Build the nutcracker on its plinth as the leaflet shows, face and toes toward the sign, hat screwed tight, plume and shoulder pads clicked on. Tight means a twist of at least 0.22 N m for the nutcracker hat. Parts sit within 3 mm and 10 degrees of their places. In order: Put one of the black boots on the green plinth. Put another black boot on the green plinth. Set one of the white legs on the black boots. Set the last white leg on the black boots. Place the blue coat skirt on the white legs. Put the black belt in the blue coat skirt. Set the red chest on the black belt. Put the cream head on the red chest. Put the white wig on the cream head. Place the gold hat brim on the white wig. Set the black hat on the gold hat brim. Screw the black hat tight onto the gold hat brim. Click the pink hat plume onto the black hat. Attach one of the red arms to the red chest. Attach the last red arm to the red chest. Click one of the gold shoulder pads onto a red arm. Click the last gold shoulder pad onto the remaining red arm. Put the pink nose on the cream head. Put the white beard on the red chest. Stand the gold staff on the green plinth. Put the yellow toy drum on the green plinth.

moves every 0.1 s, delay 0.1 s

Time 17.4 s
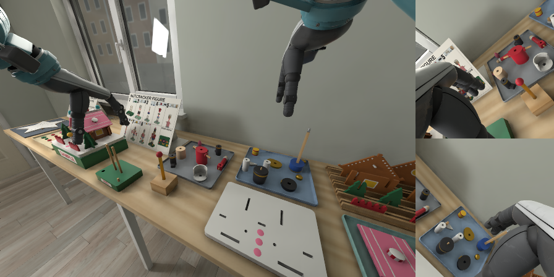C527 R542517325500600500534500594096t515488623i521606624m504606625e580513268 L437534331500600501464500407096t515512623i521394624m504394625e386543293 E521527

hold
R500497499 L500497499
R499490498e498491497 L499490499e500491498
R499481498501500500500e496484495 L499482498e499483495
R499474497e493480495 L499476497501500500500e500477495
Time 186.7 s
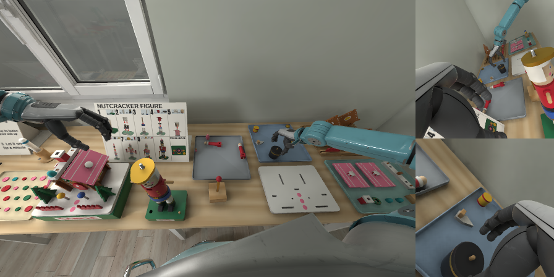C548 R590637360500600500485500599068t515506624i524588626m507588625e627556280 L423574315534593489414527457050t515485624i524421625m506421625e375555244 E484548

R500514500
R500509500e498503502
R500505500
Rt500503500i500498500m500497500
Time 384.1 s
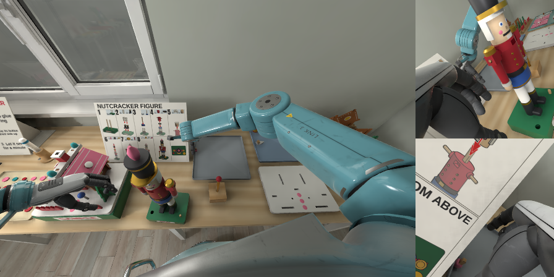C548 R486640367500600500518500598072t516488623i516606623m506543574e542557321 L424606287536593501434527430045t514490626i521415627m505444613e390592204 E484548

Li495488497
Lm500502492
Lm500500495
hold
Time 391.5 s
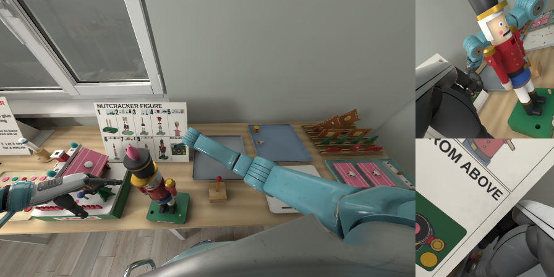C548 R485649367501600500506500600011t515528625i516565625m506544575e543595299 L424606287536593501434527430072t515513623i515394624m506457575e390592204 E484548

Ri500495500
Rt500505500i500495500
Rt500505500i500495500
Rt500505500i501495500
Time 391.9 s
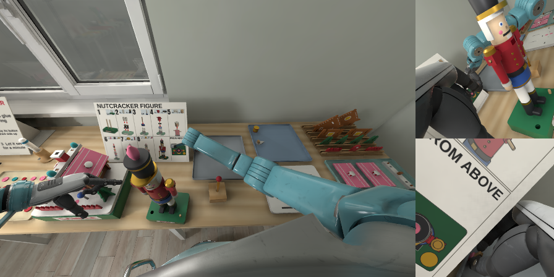C548 R485649367500600500506500600002t515534625i516560626m506544575e543595298 L424606287536593501434527430072t515513623i515394624m506457575e390592204 E484548

Rt500505500i501495500
Rt500505500i501495500
Rt500503499i500497499
Rt500505498i500494498m500500497
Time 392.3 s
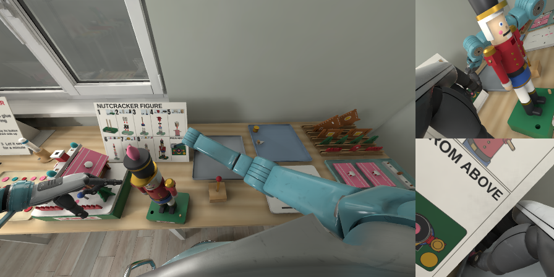C548 R485649367500600500506499600000t515538625i516556626m506544575e543595299 L424606287536593501434527430072t515513623i515394624m506457575e390592204 E484548

hold
Rt500508498i501493498m500500497
Rm500500497
hold
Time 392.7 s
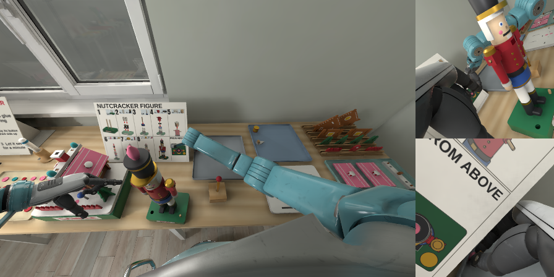C548 R485649367500600500506500600000t515539625i516555626m506544571e543595299 L424606287536593501434527430072t515513623i515394624m506457575e390592204 E484548

Rt501507498i501493498m500500497
R500499500
R500498500m500500497
R500496500
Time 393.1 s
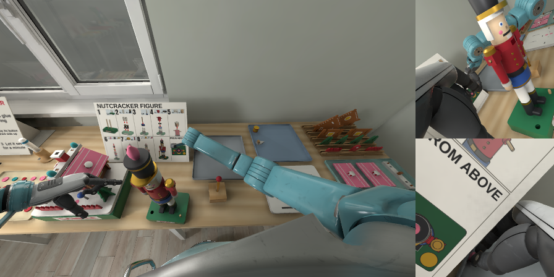C548 R485649367500600500506500600000t515539625i516556626m506544568e543595299 L424606287536593501434527430072t515513623i515394624m506457575e390592204 E484548

R500494500
R500491500
R500489500
R499489500
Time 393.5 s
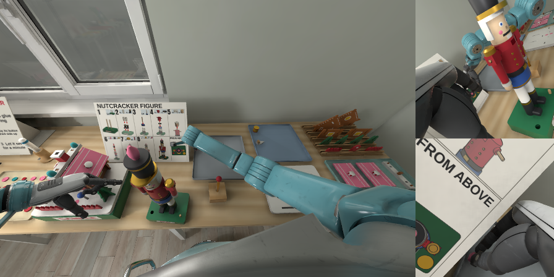C548 R485646367500600500506500600000t515539625i516556626m506544567e543595299 L424606287536593501434527430072t515513623i515394624m506457575e390592204 E484548

R499490500
R500493500
hold
hold
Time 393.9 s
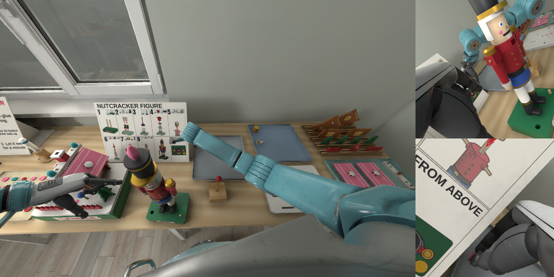C548 R485642367500600501506499600000t515539625i516556626m506544566e544594300 L424606287536593501434527430072t515513623i515394624m506457575e390592204 E484548

hold
R500488498501498505500 L506498510491498497500t500495501i500505501
R500475494502496511500 L512496520483495494500t500489502i500510502
R501466488503494516500 L515495527478494492500t500488501i500512501
R500460480503493519500 L517495528475494491500t500487500i500513500
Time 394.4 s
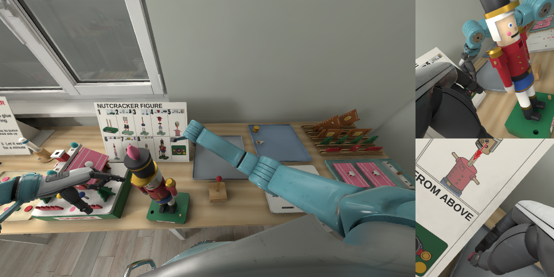C548 R485639366495600502504499600000t515539625i516556626m506544566e548596299 L426605290539592494436523427068t515510624i515398625m506457575e388591212 E484548

R499457475503492521500e534511488 L517495528474493491500t500489500i500512500
R499457473503492521500e532509487 L517495528475493491500t499489500i500512500
R499458473503492522500e528508486 L517496528475493491500t500487500i500513500
R498459473503492522500e525508485 L517496528475493491500t500488500i500512500
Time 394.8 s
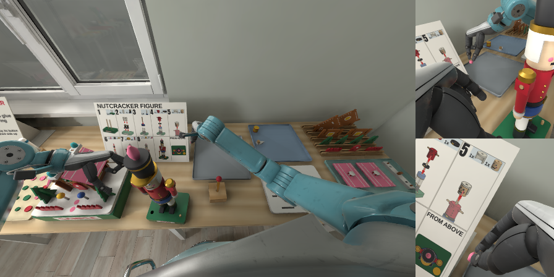C548 R483619356464593505493493599000t515539625i516556626m506544566e562601294 L434603302554576463446498416042t515493625i515416625m506457575e390591232 E484548

R498459473503492522500e522507485 L517496528475493491500t500490500i500512500
R498459473503493521500e519506485 L517496527475493491500t500491500i500505500
R498460473503493521500 L518496527475493491500t500492500i500505500
R497461474504492521500 L519497526475493491500t500499499i500505499m500500499
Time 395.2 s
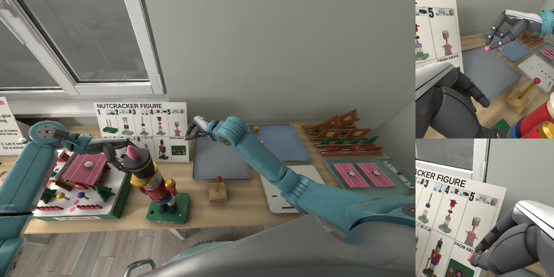C548 R482601344436577503486484598000t515539625i516556626m506544566e572604287 L442600313568549445452473417022t515480625i515429625m506457575e397588250 E484548

R498466477503493519500 L519497526475493491500t501491498i502514497m500500497
R498473482502495515500 L518497526475493491500t500500499i500501500m500499500
R499485490501497509500 L518497525474494492500t501491499i501506499m500500499
L518497524474493492500t500502501i499494501m500500502
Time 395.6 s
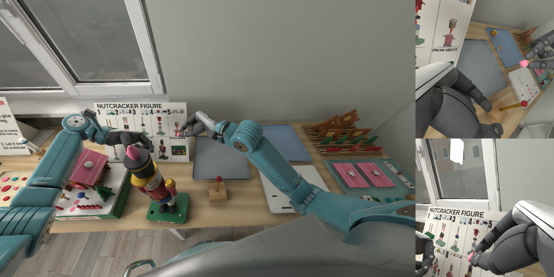C548 R480585335418557499482476595000t515539625i516556626m506544566e576606282 L450598324578516440454449427010t516473623i516438624m506457573e406585264 E484548

R500500500 L520497523475493491500t500497500i500503500m500500501
L520496521475493491500t499503501i499495501
L521495517475493491500
L522495512476493492500e512498507
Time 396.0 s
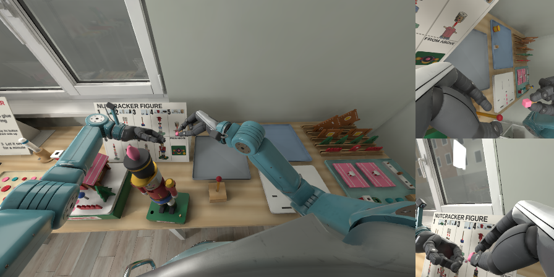C548 R480584334416554499482475595000t515539625i516556626m506544566e577607281 L458596333583486446452433444010t516471624i516436625m506457574e416578275 E484548

L522493503480495493500e504513493
L520492496485496495500e499523484
L512495495492497497500
hold
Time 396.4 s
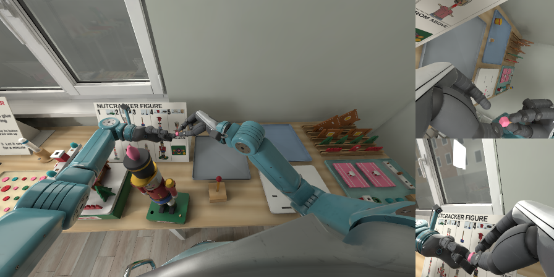C548 R480584334416554498482475595000t515539625i516556626m506544566e577607281 L468591337584460463447423465014t515473624i516433625m506456574e420582273 E484548

L500500500500500500500
Rt502507498
L501499499
L506497496501501504500
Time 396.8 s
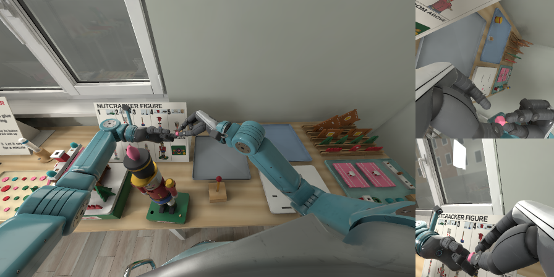C548 R480584334416554498482475595000t515539625i516556626m506544566e577607281 L469591336584458465447422466014t515473624i516433625m506456574e419584272 E484548

L511494494501501507500
L512494494
L509495496500500502500
hold
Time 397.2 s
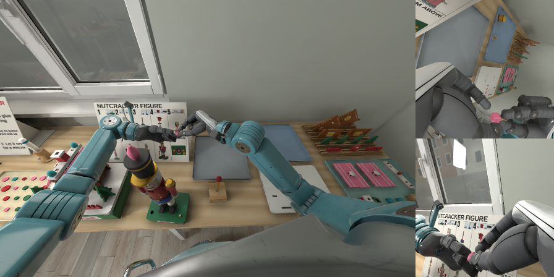C548 R480584334416554498482475595000t516539625i516556626m506544566e577607281 L473589334586464464452419466014t515473624i516433625m506456574e418586270 E484548

hold
L500500500
Lt500495500i500504500
hold
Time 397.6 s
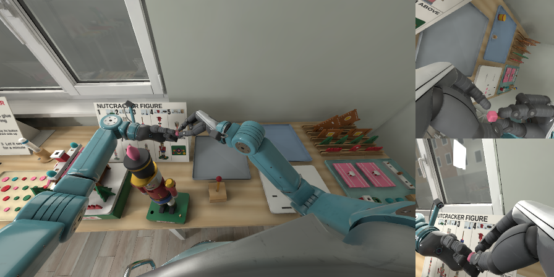C548 R480584334416554498482475595000t516539625i516556626m506544566e577607281 L474588334586465464452419466014t515473624i516433625m506456574e418586269 E484548

Lt500495500i500504500
Lt500496500i500505500
Lt500496500
Lt500496500i500505500
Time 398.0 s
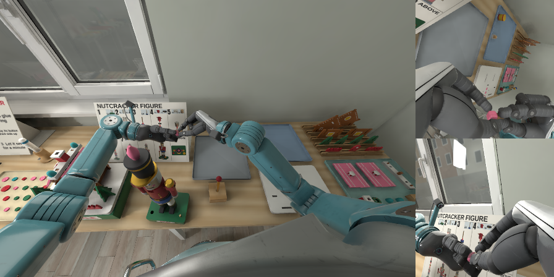C548 R480584334416554498482475595000t516539625i516556626m506544566e577607281 L474588334586465464452419466005t515467624i516438625m506456574e418586269 E484548

Lt500496500i501505500
Li500503500
Lt500497499i500504499m500500499
Lt500495498i500505498m500500497
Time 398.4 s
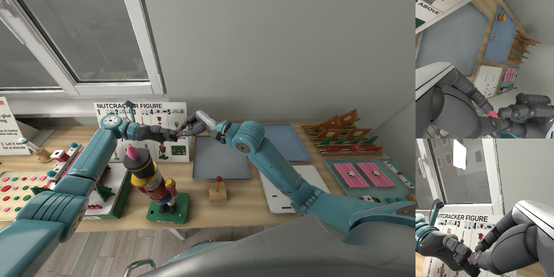C548 R480584334416554498482475595000t516539625i516555626m506544566e577607281 L474588334586465464452419466002t515465625i516441626m506456574e418586269 E484548

Lt500493498i501507498
Lm500500497
Lm500500497
Lm500500497
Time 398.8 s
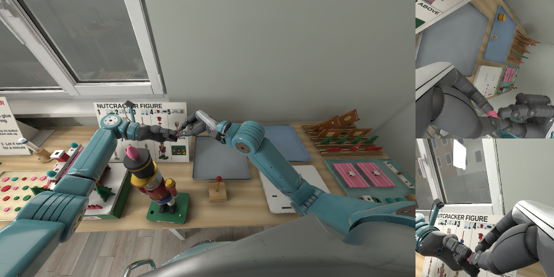C548 R480584334416554498482475595000t516539625i516555626m506544566e577607281 L474588334586465464452419466001t515464624i516442626m506456571e418586269 E484548

hold
Lm500500497
hold
Rt500503499i500496499
Rt499500500i500499500
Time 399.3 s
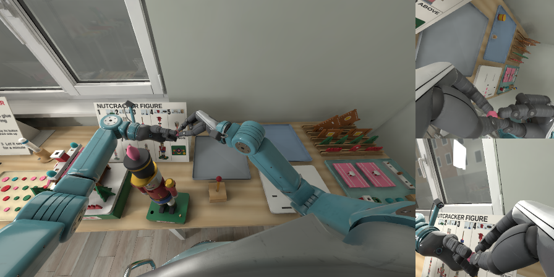C548 R480584334416554498482475595000t516539625i516556626m506544566e577607281 L474588334586465464452419466001t515464625i516442626m506456567e418586269 E484548

Rt500499500i500501500
Rt500498500i500502500
Ri500502500
Rt500497500i499503500
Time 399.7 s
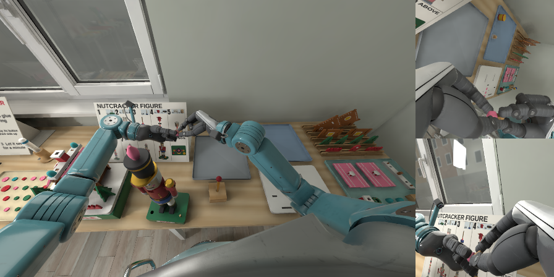C548 R480584334416554498482475595000t515537625i516557626m506544566e577607281 L474588334586465464452419466001t515464625i516442626m506456567e418586269 E484548

Rt500493499i499507499m500500502
Rt500493499i499507499m500501504
hold
Ri500502500m500501503
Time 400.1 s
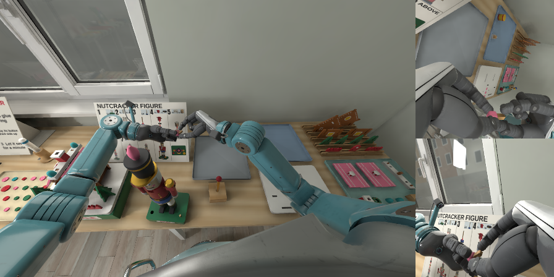C548 R480584334416554498482475595008t515531624i515563625m506544569e577607281 L474588334586465464452419466001t515464625i516442626m506456567e418586269 E484548

Rm500500502
Rm500500502
hold
Rm500500502
R502499500
R505496500m500499501
R510493500m500499501
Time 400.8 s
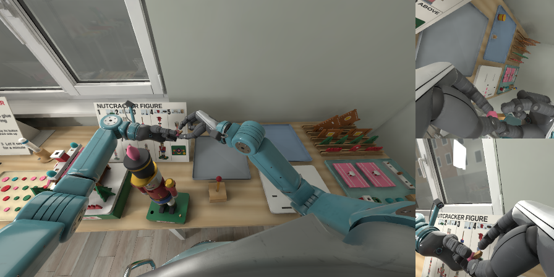C548 R480584334416554498482475595010t515529624i515564625m506544573e577606281 L474588334586465464452419466001t515464625i516442626m506456567e418586269 E484548

R514491500
R512492500
R506496500
R501499500
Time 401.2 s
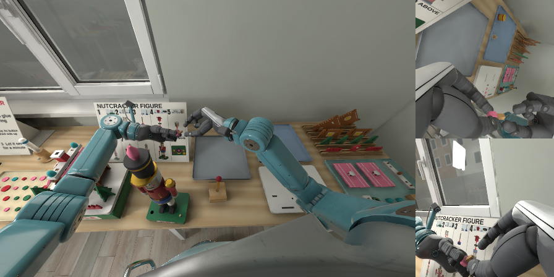C548 R485581334416554499482475595009t515529624i515564625m507544574e581605282 L474588334586465464452419466001t515464625i516442626m506456567e418586269 E484548

hold
hold
R509498497502494498500 L490489492494496495500
R517497491503488497500 L479477485487493490500
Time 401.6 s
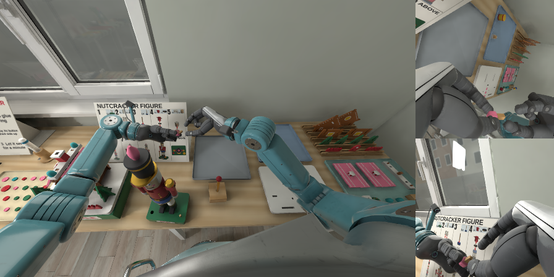C548 R486580333416555498481475595009t515529624i515564625m507544574e581605282 L474588334586464465452419466001t515464625i516442626m506456567e418586269 E484548

R518505479503483496500 L472471479483491488500
R514517468504480496500 L470469477482490487500
R511524463504478495500 L470468476481490486500t502494498
R508526462504477495500 L470467475480491486500
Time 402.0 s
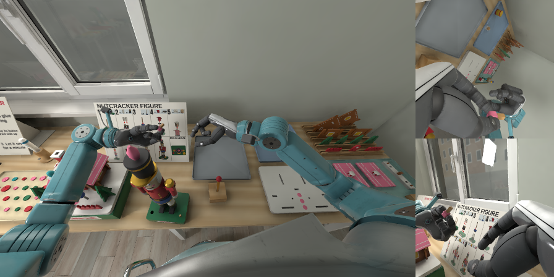C548 R493585323423560480456471585009t515529624i515564625m507544574e597596282 L462574326581443488442422478001t515464625i516442626m506456567e410594256 E484548

R507527462504476495500 L469469473479492485500
R506528463504477494500 L469473470479492485500
R506528462505477494500 L471481464480492486500
R506527461504477495500 L474491457480493486500
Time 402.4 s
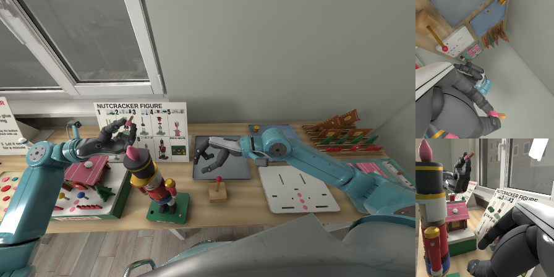C548 R496596306438568461428471563009t515529624i515564625m507544574e608588282 L449561314567428518428431492001t516465624i516442626m506456567e401599237 E484548

R506525464504478495500 L480505454480494485500
R505521469503481495500 L487517453480494485500
R502512482502489497500 L494525455479495485500
R500504493 L501530457479496485500
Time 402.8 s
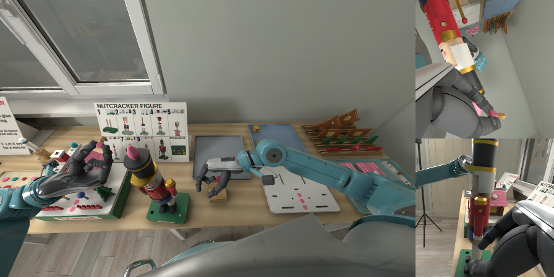C548 R499606291456574449411474538009t515529624i515564625m507544574e609587282 L441565296549426547416447504001t516465624i516442626m506456567e399600207 E484548

R500500499 L510533460480496484500
L518533464480497484500
L527531471480498485500t499494499
L535530479481498485500
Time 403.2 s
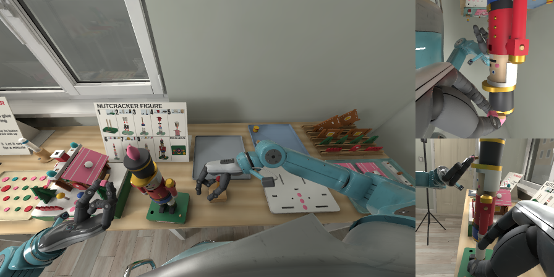C548 R499607290457574449411474537009t515529624i515564625m507544574e609587282 L446578280529436571405470512001t516465624i516442626m506456567e409597179 E484548

L538527486482498485500
L535522492483499487500
L524514502488500491500
L513507510494501496500
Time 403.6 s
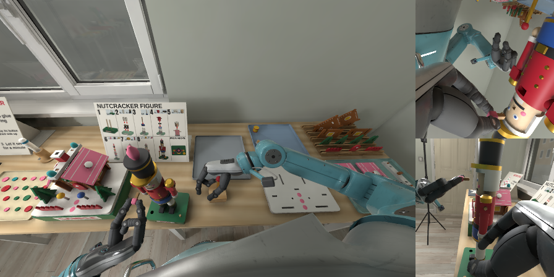C548 R499607290457574449411474537009t515529624i515564625m507544574e609587282 L459589276515450585401492513001t515465625i516442626m506456567e422595168 E484548

L505503509498501499500
hold
hold
L500500500
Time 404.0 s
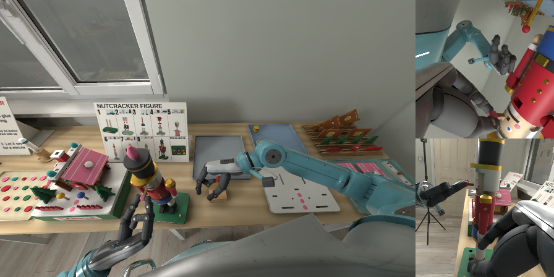C548 R499607290457574449411474537009t515529624i515564625m507544574e609587282 L462591278514453587401497514001t515465625i516442626m506456567e423597170 E484548

hold
L498500503501501502500
L497499504502503503500
L498499503
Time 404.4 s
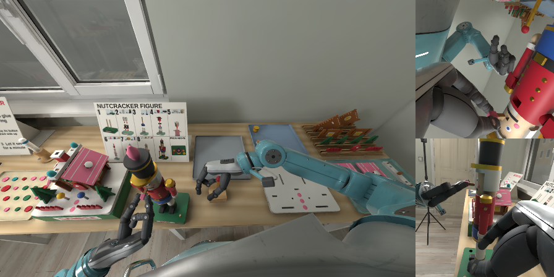C548 R499607290457574449411474537009t515529624i515564625m507544574e609587282 L462591279515453587401496515001t515465625i516442626m506456567e422597171 E484548

Lt501493498
L501500500500500501500
hold
hold
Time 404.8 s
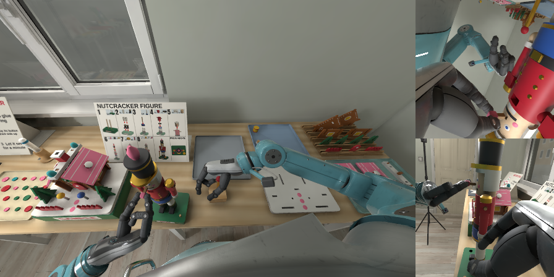C548 R499607290457574449411474537009t515529624i515564625m507544574e609587282 L462590280518452586402493517001t515465625i516442626m506456567e420597172 E484548

L500500500499498498500
hold
L501499501499498498500
hold
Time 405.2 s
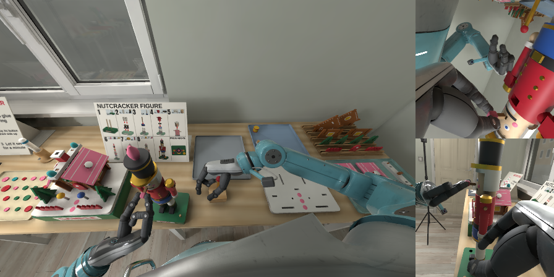C548 R499607290457574449411474537009t515529624i515564625m507544574e609587282 L462590280516453587401495515001t515464625i516442626m506456567e421597171 E484548

L500500502500500500500
L500500502
L500500503
L500500503
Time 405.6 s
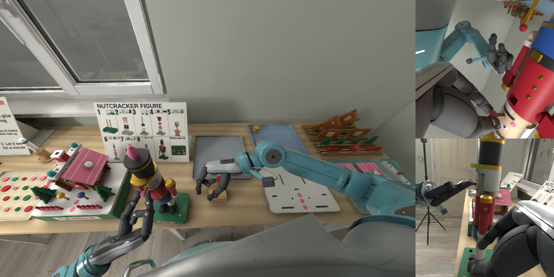C548 R499607290457574449411474537009t515529624i515564625m507544574e609587282 L462590281515453587401496515001t515464625i516442626m506456567e421598172 E484548

L501500502
hold
L500500500
hold
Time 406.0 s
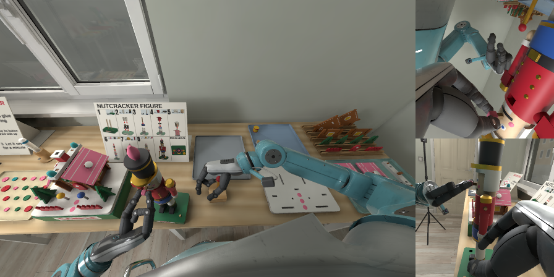C548 R499607290457574449411474537009t515529624i515564625m507544574e609587282 L462590281515453587401496515001t515464625i516442626m506456567e421598173 E484548

hold
L500500502
L500500503
L500500503
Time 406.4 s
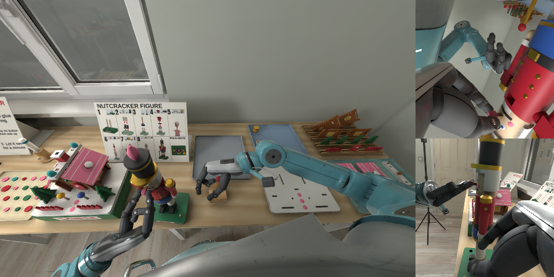C548 R499607290457574449411474537009t515529624i515564625m507544574e609587282 L462590282515453587401496515001t515464625i516442626m506456567e421598173 E484548

L501500503
L501500503
L500500503
L500500502
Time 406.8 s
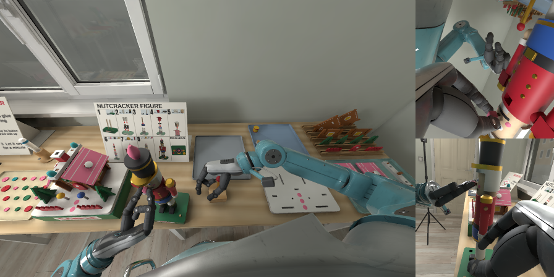C548 R499607290457574449411474537009t515529624i515564625m507544574e609587282 L462590283515453587401496515001t515464625i516442626m506456567e421599174 E484548

L500500502
hold
hold
hold
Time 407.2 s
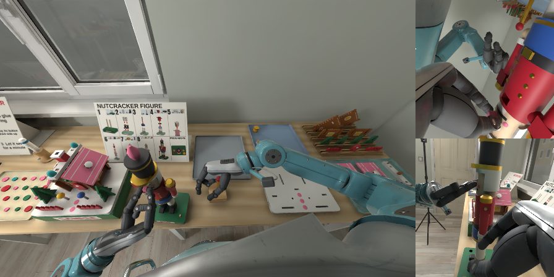C548 R499607290457574449411474537009t515529624i515564625m507544574e609587282 L462590284515453587401496515001t515464625i516442626m506456567e421600175 E484548

R509501514498509497500t500497500i500503500 Lt501497499i501503499
R518502528497518494500 Lt499500500i500501500
R523503537496523492500 Lt500501500i500499500
R524503540496526490500 Lt500502500i500498500
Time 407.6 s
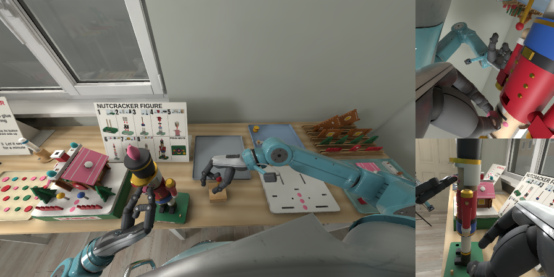C548 R504607298453576454417480553013t515527624i515566625m507544574e612584281 L462590284515453587401496515002t515465625i516441626m506456567e421600175 E484548

R525503541496527490500 Lt500502500i499498500
R524502541496527490500 Lt500503500i499497500
R524502540495527490500 L500500497t500507500i499492500m500500502
R525501540496527490500 L499500494m500499503
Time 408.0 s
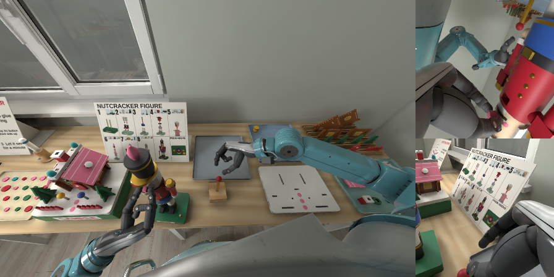C548 R514608317449580469442495582014t515526624i515567625m507544574e618577279 L462590284515453587401496515006t515468625i515439626m506456567e421600175 E484548

R526502540496527490500 L498499491i500495499m500499504
R526503540496527490500 L498499488m500499503
R526505539496527490500 L495497482502502503500
R526506538496527490500 L489493481505504506500m500500502
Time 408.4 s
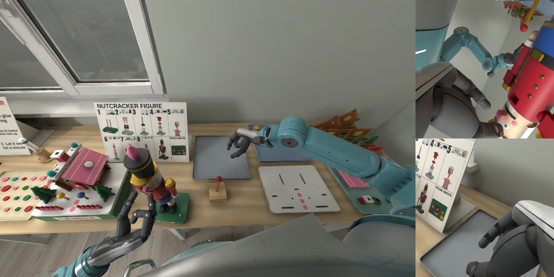C548 R526610334451586483479507597014t515526624i515567625m507544574e617577280 L461590279515453587401495515015t515473625i515433625m506455571e421597171 E484548

R527508537495528489500 L477486496508506511500
R528510536495527489500 L466479516511508516500
R529512536496527489500 L460474528512510518500m500501501
R530513534496527489500 L460474532513510518500
